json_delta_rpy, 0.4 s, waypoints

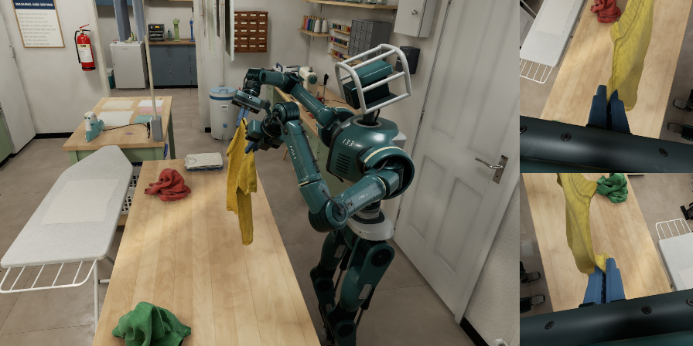R 486 -114 1340, 38 55 -74, 92 -11 38, 2. L 483 126 1339, 39 -55 -74, -91 -13 -38, 3. Base. Camera 639 1154 1790, -16 -88 -46, -99 17 2

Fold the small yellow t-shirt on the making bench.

{"right": {"position": {"x": -10.6, "y": -1.3, "z": -0.2}, "rotation": {"roll": 0.0, "pitch": 0.8, "yaw": -0.3}, "grip": 0.00}, "left": {"position": {"x": -10.6, "y": -0.5, "z": 0.0}, "rotation": {"roll": 0.0, "pitch": 0.8, "yaw": 0.2}, "grip": 0.01}}
